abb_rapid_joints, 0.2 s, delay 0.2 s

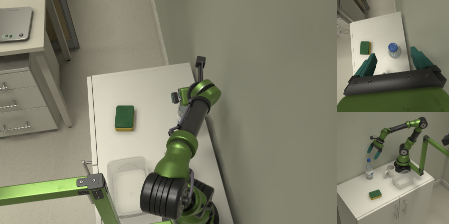R joints 39 -30 14 138 22 48 122, 300 -55 1051, 60 1 -80, 1 -100 0, 94. Camera -350 119 1939, 56 -9 -82, -17 -99 -1
MoveAbsJ [39.3,-29.9,14.2,138.0,22.2,48.1,121.6], vmax, fine, tool0;
g_MoveTo 94.0;

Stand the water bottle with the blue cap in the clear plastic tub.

MoveAbsJ [38.9,-25.1,16.2,138.6,25.9,41.4,121.9], vmax, fine, tool0;
